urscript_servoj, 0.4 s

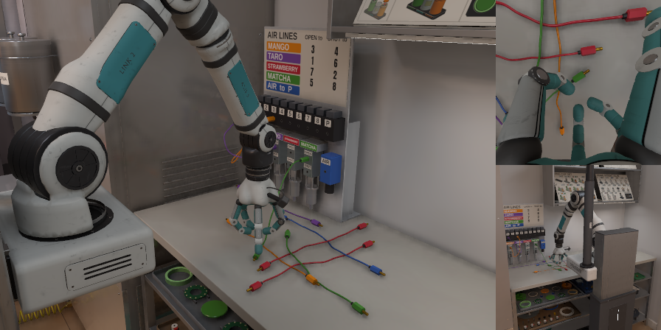R joints -12 35 113 0 32 -115, 527 104 70, -1 0 -100, -60 80 0, 28, tips 0 -22 133, 113 -36 129, 13 18 133, -13 18 133, -112 -36 130. Torso joints 764. Base. Camera -85 -710 594, 55 77 -32, 81 -58 0
servoj([-0.2168, 0.6122, 1.9799, 0.0008, 0.5567, -2.0007])
rq_move(210)
set_thumb([0.000, -0.022, 0.133])
set_index([0.113, -0.036, 0.129])
set_middle([0.013, 0.018, 0.133])
set_ring([-0.013, 0.018, 0.133])
set_little([-0.112, -0.036, 0.130])
set_torso([0.764])
set_base([0.000, 0.000, 0.0000])

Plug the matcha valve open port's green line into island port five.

servoj([-0.2161, 0.7190, 1.9551, 0.0016, 0.4744, -1.9994])
rq_move(209)
set_index([0.113, -0.037, 0.129])
set_middle([0.012, 0.018, 0.133])
set_ring([-0.013, 0.018, 0.132])
set_little([-0.113, -0.036, 0.129])
set_base([0.000, 0.000, 0.0001])
